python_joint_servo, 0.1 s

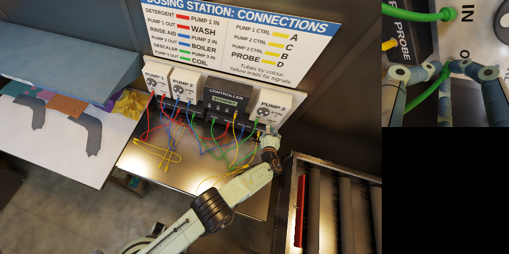R joints 34 49 67 -74 -39 94, 752 -334 1081, 95 7 -31, 30 -52 80, 12, tips 0 -14 145, 12 7 145, -13 6 145. Torso joints 280. Base. Camera 199 -141 1909, 44 20 -88, 38 -93 -2
arm.servo_j([0.587, 0.852, 1.163, -1.294, -0.677, 1.641])
arm.gripper.move(0.012)
arm.move_thumb(0.000, -0.014, 0.145)
arm.move_index(0.012, 0.007, 0.145)
arm.move_middle(-0.013, 0.006, 0.145)
torso.move(0.280)
base.move(0.000, 0.000, 0.000)

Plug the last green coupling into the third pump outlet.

arm.servo_j([0.585, 0.861, 1.143, -1.306, -0.672, 1.656])
arm.gripper.move(0.000)
arm.move_thumb(0.000, -0.010, 0.143)
arm.move_index(0.007, 0.004, 0.143)
arm.move_middle(-0.006, 0.003, 0.142)
